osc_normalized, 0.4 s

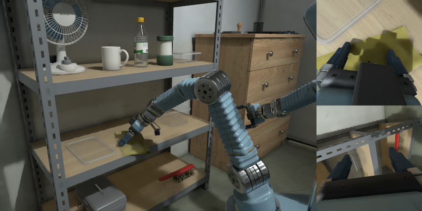R 475 139 525, 62 62 -47, -34 -33 -88, 94. L 297 703 470, 9 67 -74, 99 -13 0, 94. Camera -692 465 942, 95 8 -29, 8 -100 0

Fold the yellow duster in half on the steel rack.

[0.000, 0.000, 0.000, 0.000, 0.000, 0.000, -1.00, -0.112, -0.086, 0.174, -0.027, -0.208, -0.088, -0.19]
